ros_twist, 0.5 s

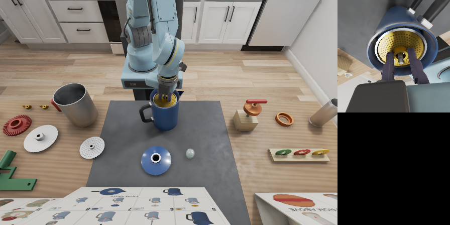R 417 137 155, 0 0 -100, -39 -92 -1, 25. Camera 844 136 615, -61 1 -79, 0 100 1

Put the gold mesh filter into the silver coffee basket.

twist: {linear: {x: -0.001, y: 0.000, z: -0.042}, angular: {x: 0.00, y: 0.00, z: 0.00}}
gripper: {position: 0.000}
